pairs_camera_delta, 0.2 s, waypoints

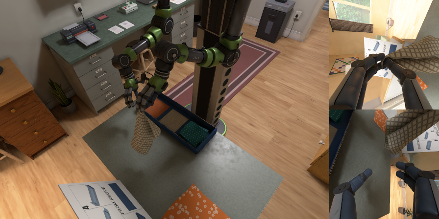R -156 -22 1029, 17 97 -18, -39 -10 -91, 52, tips 0 -36 146, 12 34 147, -12 34 147. L -88 -7 774, -53 84 -13, 31 33 89, 0, tips 0 5 147, 12 -6 148, -12 -5 148. Base. Camera 950, -7 -64 -77

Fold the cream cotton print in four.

R: position x=+0 y=+0 z=+0 grip=+1 thumb thumb_x=+0 thumb_y=+0 thumb_z=+0 index index_x=+0 index_y=+1 index_z=+0 middle middle_x=+0 middle_y=+0 middle_z=+0 | L: position x=+0 y=+0 z=+0 grip=+1 thumb thumb_x=+0 thumb_y=-11 thumb_z=-5 index index_x=+0 index_y=+8 index_z=-3 middle middle_x=+0 middle_y=+10 middle_z=-4 | base forward=+0 left=+0 turn_left=+0.0
